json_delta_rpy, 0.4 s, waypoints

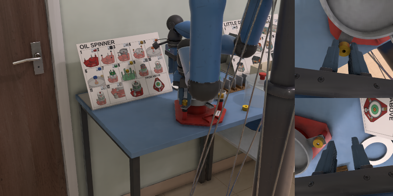R 454 -150 132, 0 0 -100, 90 -43 0, 31. L 273 16 95, 0 -1 -100, -92 -40 0, 22. Base. Camera -515 1176 749, 59 -69 -42, -76 -65 -1

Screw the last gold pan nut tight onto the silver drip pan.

{"right": {"position": {"x": -0.1, "y": 0.1, "z": 0.1}}, "left": {"position": {"x": -0.1, "y": 0.9, "z": -8.3}, "rotation": {"roll": -0.1, "pitch": -0.1, "yaw": 0.0}, "grip": 0.00}, "base": {"forward": 0.0, "left": -0.1, "turn_left": 0.0}}
